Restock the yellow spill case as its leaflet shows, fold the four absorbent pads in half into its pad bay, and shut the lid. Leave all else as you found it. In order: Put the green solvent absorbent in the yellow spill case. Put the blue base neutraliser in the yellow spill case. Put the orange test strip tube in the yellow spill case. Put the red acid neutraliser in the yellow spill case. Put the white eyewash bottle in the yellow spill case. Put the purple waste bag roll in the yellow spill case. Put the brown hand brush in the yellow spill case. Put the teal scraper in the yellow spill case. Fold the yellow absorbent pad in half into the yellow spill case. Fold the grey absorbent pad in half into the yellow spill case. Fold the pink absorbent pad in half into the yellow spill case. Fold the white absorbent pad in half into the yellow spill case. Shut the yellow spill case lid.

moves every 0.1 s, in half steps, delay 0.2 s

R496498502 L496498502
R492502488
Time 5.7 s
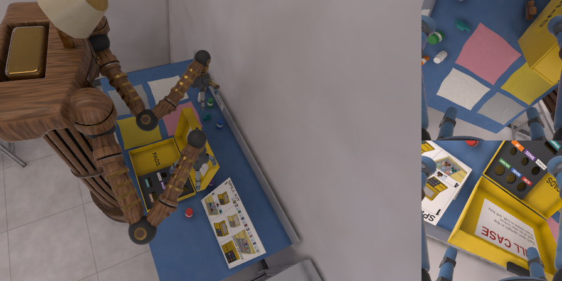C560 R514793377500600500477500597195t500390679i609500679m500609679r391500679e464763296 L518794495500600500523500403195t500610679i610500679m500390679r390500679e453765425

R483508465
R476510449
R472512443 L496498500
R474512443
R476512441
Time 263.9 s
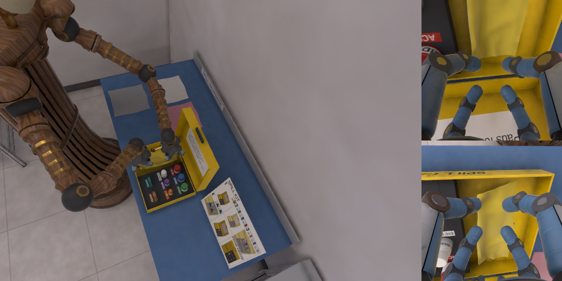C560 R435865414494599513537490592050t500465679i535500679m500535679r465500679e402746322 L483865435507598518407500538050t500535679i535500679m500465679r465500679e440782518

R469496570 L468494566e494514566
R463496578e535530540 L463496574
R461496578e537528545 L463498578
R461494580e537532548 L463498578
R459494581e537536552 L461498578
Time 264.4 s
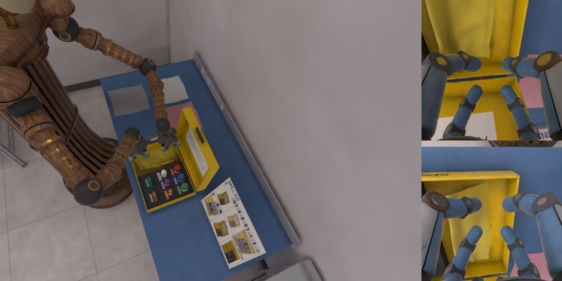C560 R427865431494599513537490592050t500465679i535500679m500535679r465500679e409752329 L476864451508598518408501538050t500535679i535500679m500465679r465500679e438786535

R459494581e536536556 L459498581
R459494581 L461498584
R457496583 L462498586
R455500583t500497500i502500500m500503500r498500500 L463498584t500502500i502500500m500498500r498500500
R453504581 L461502582500500502500e463502574
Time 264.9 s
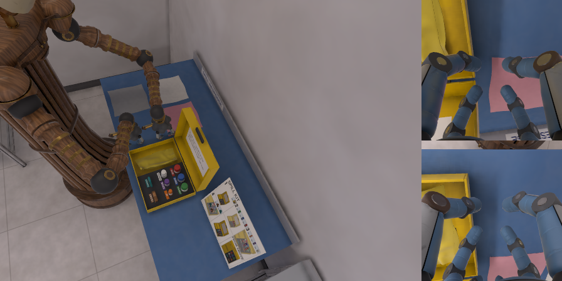C560 R417863453494599513537490592050t500465679i535500679m500535679r465500679e418762344 L466863472508598517408501538050t500535679i535500679m500465679r465500679e430791558

R451508579498500500500i502500500r498500500 L461506582t500502500i502500500r497500500e461498576
R449508575496500500500t500495500i505500500m500505500r495500500 L467508582498500502500t500505500i505500500m500495500r495500500e455498575
R445510573496502500500t500498500i503500500m500502500r497500500 L471510582t500502500i502500500m500498500r497500500e451498577
R443510570496502498500t500493500i508500500m500507500r492500500 L472512584496500502500t500507500i507500500m500493500r493500500e447494575
R439510568496500498500t500498500i503500500m500502500r497500500 L472512584496500502500t500502500i502500500m500498500r498500500e443490576
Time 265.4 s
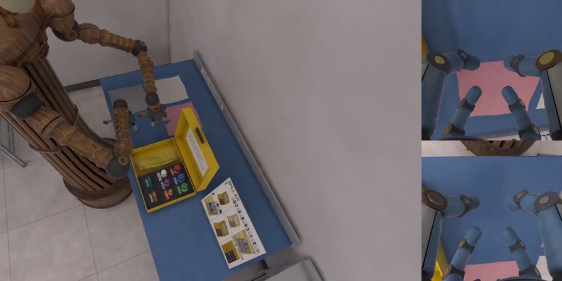C560 R404865475494599510537493593059t500460679i539500679m500539679r461500679e426774365 L456865495508598515408501538058t500539679i538500679m500462679r461500679e418792580

R439512568496500500500t500493500i507500500m500507500r493500500 L471510582496500502500t500507500i507500500m500493500r493500500e441486572
R441514568t500498500i502500500m500503500r498500500 L469510578496500504500t500502500i502500500m500498500r498500500
R443510568498500500500t500493500i507500500m500508500r493500500e496530590 L469512578496500504500t500507500i507500500m500493500r493500500
R444510566496500498500t500498500i502500500m500503500r498500500e494528596 L471514582496500502500t500501500i502500500m500498500r498500500
R443512568496502498500t500494500i507500500m500507500r493500500e488528595 L468514584496500502500t500506500i507500500m500493500r493500500
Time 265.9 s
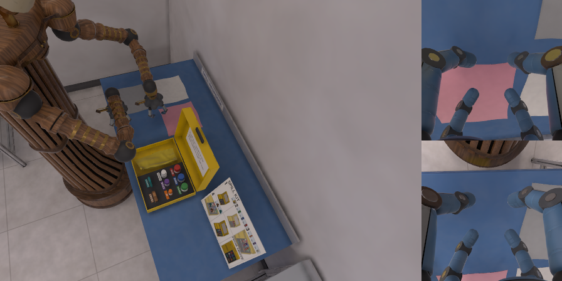C560 R388869494494600506538496592072t500454679i545500679m500546679r454500679e428786390 L448868518507599511408502539070t500545679i544500679m500456679r455500679e401790601

R443514568t500498500i503500500m500502500r498500500 L468512584496500502500t500501500i502500500m500498500r498500500
R443512568498500500500t500493500i508500500m500507500r493500500 L469510582496500502500t500507500i507500500m500493500r493500500
R441512568496500500500t500498500i502500500m500502500r498500500 L467510580496500502500t500502500i502500500m500498500r498500500
R443510568t500494500i507500500m500507500r493500500 L467510580496500502500t500507500i507500500m500493500r493500500
R443510568498500498500t500498500i502500500m500502500r498500500e472512590 L471512580496500500500t500501500i502500500m500498500r498500500
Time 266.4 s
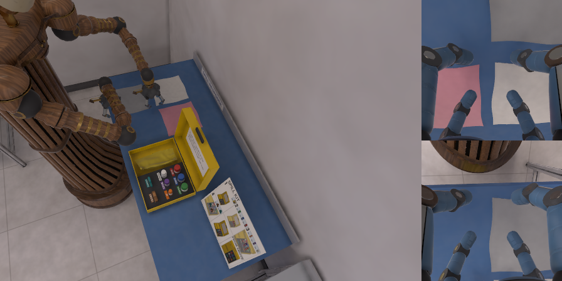C560 R373872513495600502539500592087t500446679i553500679m500553679r447500679e423794417 L440872541506600506408503539084t500552679i551500679m500449679r448500679e380783618

R448516567498500498500t500493500i507500500m500507500r493500500e468508588 L471518578496502500500t500506500i507500500m500493500r493500500e436464536
R452526565498500500500t500490500i511500500m500511500r489500500e465510578 L469526574496502502500t500510500i511500500m500489500r490500500
R462532554t500487500i514500500m500514500r486500500e466510562 L474530562t500515500i515500500m500485500r485500500
R471534544 L479532547
R480534533 L484530533
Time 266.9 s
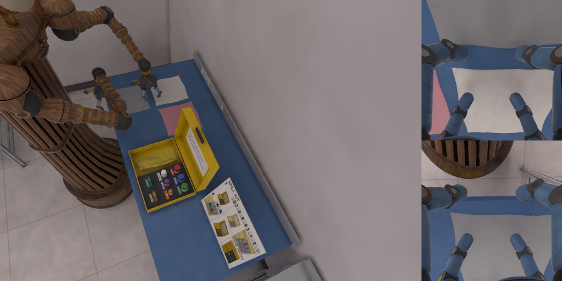C560 R359878532495600497539504592107t500437679i563500679m500563679r437500679e414798441 L432878562505600502408504540104t500562679i561500679m500439679r439500679e361774629

R489530521 L486526523
R495516512 L493514512
hold
hold
hold
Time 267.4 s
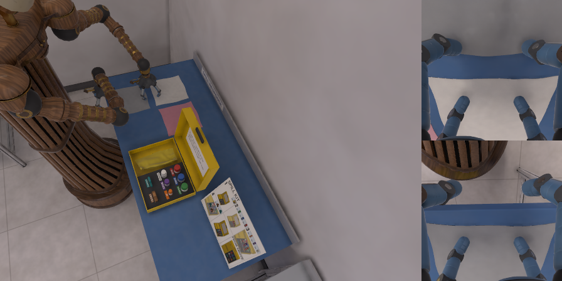C560 R356885539495600498539504592121t500430679i571500679m500571679r430500679e408800450 L429885569505600502408504540121t500570679i570500679m500430679r430500679e354773630

hold
hold
L496498498
R498500496 L496498496
L498498496
hold
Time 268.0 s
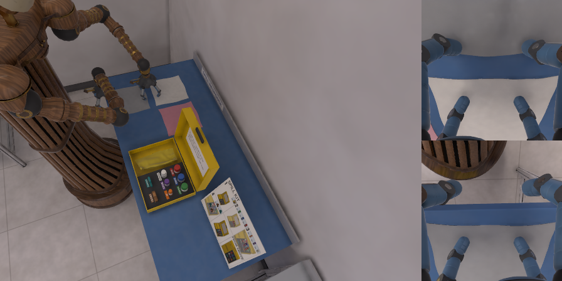C560 R356885539495600499539503592121t500430679i571500679m500571679r430500679e408800449 L429885569505600502408504540121t500570679i570500679m500430679r430500679e354773630

hold
hold
R496502498 L496500496
R496504496 L496504494
R496506496 L496506494
R498508498 L496508494
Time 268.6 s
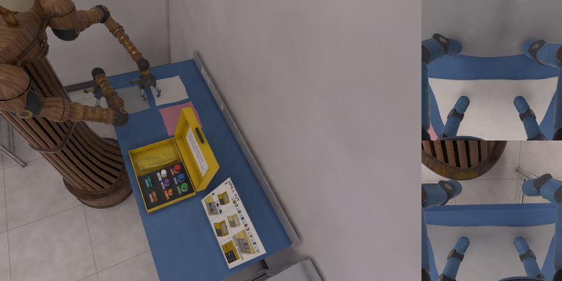C560 R355886539495600499539503592121t500430679i571500679m500571679r430500679e408800449 L429885568505600502408504540121t500570679i570500679m500430679r430500679e354773630

R498508498 L496508494
R498504496i499500500m500499500r501500500 L496506494i500500499m500501500r500500499
R500502496t500504499i495500499m500495499r505500499 L496502494t500496499i495500499m500505499r505500499
Rt500502500i498500500m500498500r502500500 L496500494t500498500i498500500m500502500r502500500
R502500496t500502500i497500500m500497500r503500500 L496498494t500497500i496500500m500503500r503500500
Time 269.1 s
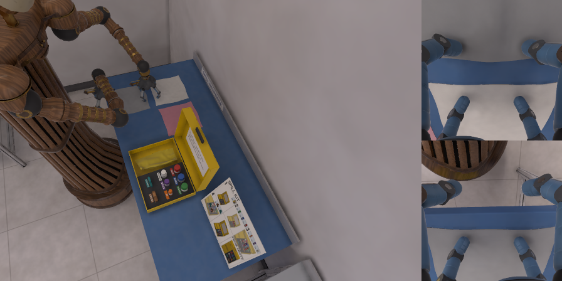C560 R355887538495600499539503592121t500430679i570500679m500571679r430500679e407801448 L429887567505600502408504540121t500570679i569500679m500430679r430500679e355775629

R502498496t500504500i495500500m500495500r505500500 L496500494t500497500i494500500m500505500r505500500
R502500496t500501500i499500500m500499500r501500500 L496500494t500499500i499500500m500501500r501500500
R502500498t500504500i495500500m500495500r505500500 L496500496t500496500i495500500m500505500r505500500
R502498498t500502500i498500500m500498500r502500500 L496500496t500496500i495500500m500504500r505500500
R502498496t500503500i496500500m500496500r503500500 L496498496m500505500
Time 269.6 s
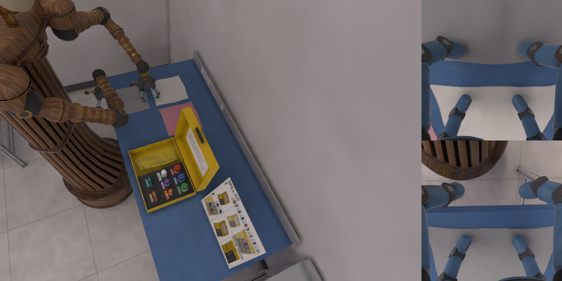C560 R356888538495600499539503592112t500434679i565500679m500566679r435500678e408801448 L428888566505600502408504540111t500566679i564500678m500435679r435500679e355776629

R502498496t500504500i495500500m500495500r505500500 L496498496500500500500t500496500i495500500m500505500r505500500
R502500496t500505500r504500500 L496498494t500496500i495500500m500504500r504500500
R504500496t500503500i496500500m500496500r504500500 L497498492t500496499i495500499m500504499r504500499
Rt500502500i498500500m500498500r501500500 L496498494t500496500i498500500m500502500r502500500
R502500496t500502500i497500500m500497500r502500500 L496498494t500497500i497500500m500504500r504500500
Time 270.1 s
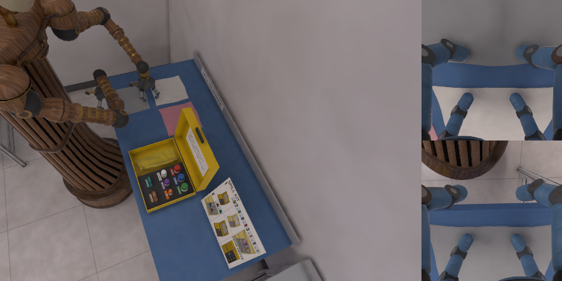C560 R358888537495600499539503592101t500440679i560500679m500560679r441500678e408801447 L428888565505600502408503540099t500560679i558500679m500442679r442500679e355776629

R504500496t500504499i495500499m500495499r504500499 L496498494i497500500m500504500r504500500
R504500496t500504500i497500500m499496500r503500500 L494498494t500499500i499500500m500501500r501500500
R502500496t500503499i496500499m499495499r504500499e504492506 L494498494t500497500i497500500m500503500r503500500
R502500496t500501500i499500500m499499500r500500501 L496498494t500496500i496500500m500503500r503500500
R502500496t500501500i498500500m500498500r501500501 L496498494t500496500
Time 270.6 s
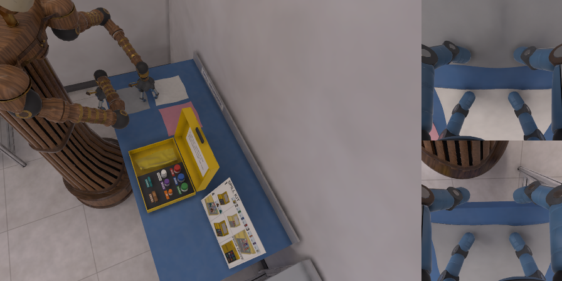C560 R359888537495600499539503592092t500444679i555500679m501556679r445500678e409801446 L427887564505600502408504540091t500556679i555500678m500446678r445500678e355777628

R502498496t500502500i496500500m500497500r503500500 Lt500498500m500503500r503500500
R502498496t500504501m500496501r503500501 L496498496t500497499i497500499m500504499r504500499
R502500496i496500500m500496500r504500500 L496498494t500497500i498500500m500502500r503500500
R502500496t500504500i496500500m500496500r504500500 L497498492i497500500m500503500r503500500
R502498494t500501500i499500500m500498500r501500500 Lt500500501i500500501m500500501r500500501
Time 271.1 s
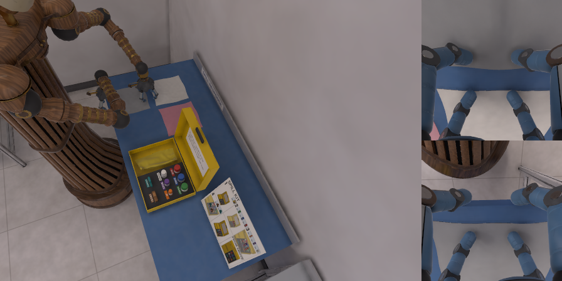C560 R360888536495600499539503592085t500448679i551500678m500552679r449500678e410800446 L427887563505600502408503540081t500551678i550500678m500450678r450500678e355777628

R502498494t500504499i496500499m500495499r504500499 L496498496t500496501i497500501m500503501r503500501
R502498496t500502500i499500500m500498500r501500500 L496498494i496500500m500504500r503500500
R502500498t500505500i497500500m500496500r504500500 L496498494t500497499m500504499r504500499
R502500498t500504500i497500501m500496501r503500501 L496498494t500497500i498500500m500502500r502500500
R502500496t500505501r504500501 Lt500495499i496500500m500504500r504500500
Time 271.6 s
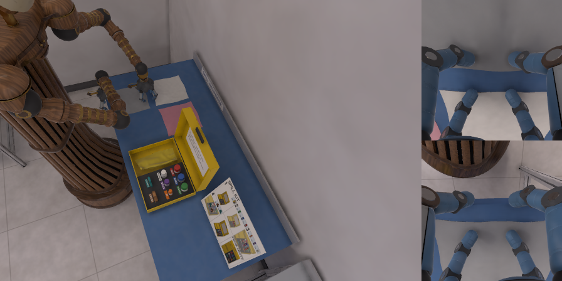C560 R361888536495600499539503592076t500452679i547500678m500548678r452500678e410800445 L426887561505600502408504540073t500546679i546500679m500454679r454500679e355778628

R502500496t500505500i496500500m500495500r504500500 L496498494t500496500
R504500496t500505500i495500500m500494500r505500500 L496498494t500495500i496500500m500504500r504500500
R504500496r505500500 L496498494t500499500i499500500m500501500r501500500
R502498496t500504500i496500500m500495500r505500500 L496498494t500497499i496500499m500504499r504500499
R500498496t500501500i499500500m499498499r501500500 L494498494t500498500i499500500m500501500r501500500
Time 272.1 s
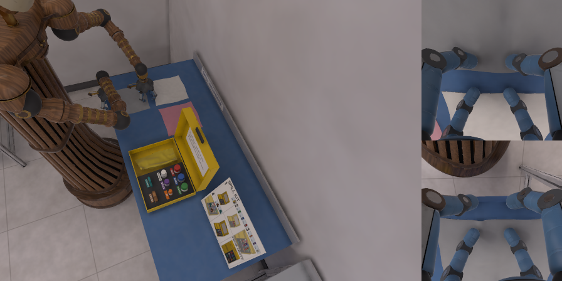C560 R363888535495600499539503592062t500460679i542500679m501541679r458500679e411800444 L426887560505600502408503540062t500540679i542500679m500458679r458500679e355778627

R500500496t500504499i496500499m499494498r504500499 L494498494t500497500i496500500m500504500r504500500
Rt500501500i498500500m499498500r502500500 Lt500501500i499500500m500501500r501500500
Rt500502499i498500499m500497499r503500499 Lt500498499i496500499m500504499r504500499
Rt500502499i497500499m500497499r504500499 Lt500501500i501500500m500499500r499500500
Rt500500501i499500500m500501500r501500500 Lt500497499i497500499m500503499r503500499
Rt500499501i500500501m500501501 Lt500498500
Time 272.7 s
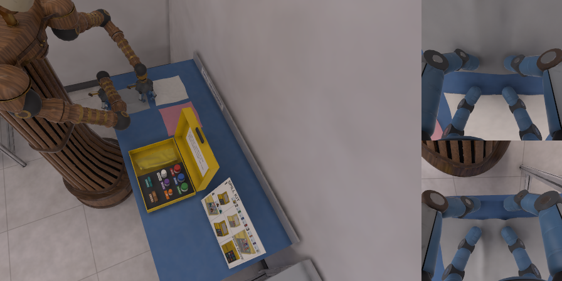C560 R363888535495600499539503592053t500464678i537500678m500536678r463500678e411800443 L425887559505600502408503540056t500538678i538500678m500462678r462500678e355778627

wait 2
R498494498t500497500i503500500m500503500r496500500 L498492498t500506501i506500501m500494501r494500501
R498488500 L498486500
R498484502498500498500t500492500i508500500m500508500r491500500 L496484506498500498500t500509501i509500502m500491502r491500502
R494484504496500498500t500493500m500507500 L493486514496500498500i506500501m500494501r494500501
R487488511492500497500 L490488523492500497500
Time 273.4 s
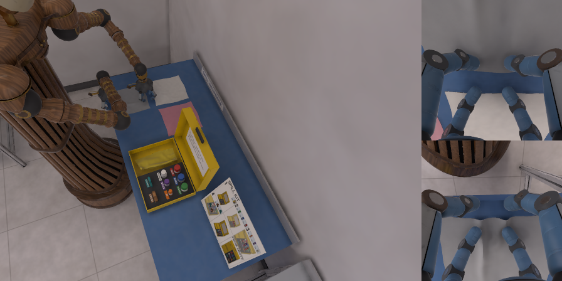C560 R363887535495600499539503592058t500461679i539500679m500539679r461500678e411800443 L425886559505600502408504540060t500540679i540500678m500461678r460500678e355778628

R483492517488500495500 L488492529490500495500
R479496521488500493500 L488494529490500495500
R481498519490500493500 L488496527490500495500
R487504509492500495500 L493502520492500495500e479476511
R494510502 L495510512494500498500e499478510
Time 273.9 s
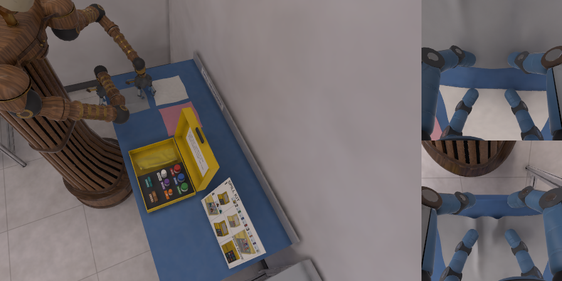C560 R360884538499600491539509592071t500454679i545500679m500545679r454500678e408797454 L423884566508600495408509539071t500546679i545500679m500455679r455500679e346772631

R498514498 L498514504e513482509
R498514496 L498514500e520486505
Le514490503
hold
hold
